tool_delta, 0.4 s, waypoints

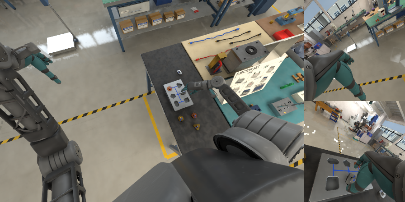R 276 738 316, -18 98 2, -96 -18 19, 40, tips 15 9 125, 15 85 125, 6 43 74, -10 40 66. L -408 356 247, 0 100 0, 59 0 -81, 96, tips 15 12 123, 21 -106 124, 4 -106 125, -13 -107 122. Base. Camera 834, 0 95 31, 100 0 0

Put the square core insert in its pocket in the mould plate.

R494496500487502541487t500510500i500491500m500500499r500500499 L500500500 B500500500
